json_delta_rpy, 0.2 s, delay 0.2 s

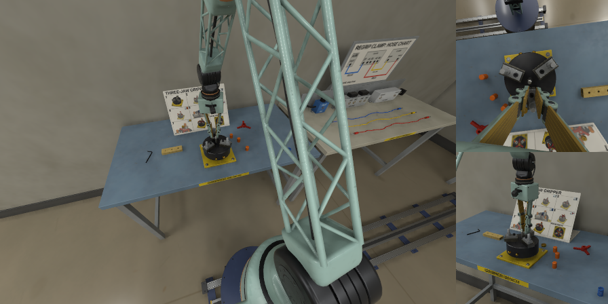R 742 91 146, 0 0 -100, 25 97 0, 19. Camera 56 189 745, 65 -17 -74, -26 -97 0

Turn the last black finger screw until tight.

{"arm": {"position": {"x": 0.8, "y": -3.3, "z": -0.4}, "rotation": {"roll": 0.1, "pitch": 0.0, "yaw": 17.5}}}
